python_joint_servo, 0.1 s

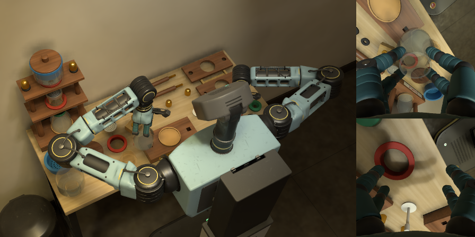R joints 85 85 -99 140 79 -82 -90, 316 -275 65, 0 0 -100, -83 56 0, 90, tips 19 -54 131, 19 53 131, -19 54 132, -19 -53 131. L joints 87 43 -72 129 99 -104 47, 335 114 199, -1 1 -100, -77 64 2, 28, tips 19 22 130, 19 -22 130, -19 -22 130, -19 22 130. Torso joints 606. Camera -499 546 1671, 46 -32 -83, -50 -87 6
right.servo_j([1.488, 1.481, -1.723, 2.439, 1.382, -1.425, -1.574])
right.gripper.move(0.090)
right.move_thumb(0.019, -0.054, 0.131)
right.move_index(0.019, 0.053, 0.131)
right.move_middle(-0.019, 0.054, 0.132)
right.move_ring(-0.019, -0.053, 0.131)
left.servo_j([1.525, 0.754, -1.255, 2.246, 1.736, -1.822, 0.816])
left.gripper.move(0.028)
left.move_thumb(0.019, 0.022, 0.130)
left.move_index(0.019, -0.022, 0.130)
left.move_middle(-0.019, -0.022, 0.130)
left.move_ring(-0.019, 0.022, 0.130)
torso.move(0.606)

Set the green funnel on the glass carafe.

right.servo_j([1.544, 1.689, -1.790, 2.339, 1.399, -1.390, -1.819])
right.move_thumb(0.019, -0.053, 0.131)
left.servo_j([1.530, 0.503, -1.365, 2.110, 1.647, -1.753, 0.606])
left.gripper.move(0.013)
left.move_thumb(0.018, 0.007, 0.125)
left.move_index(0.019, 0.001, 0.121)
left.move_middle(-0.019, 0.001, 0.121)
left.move_ring(-0.019, -0.001, 0.121)
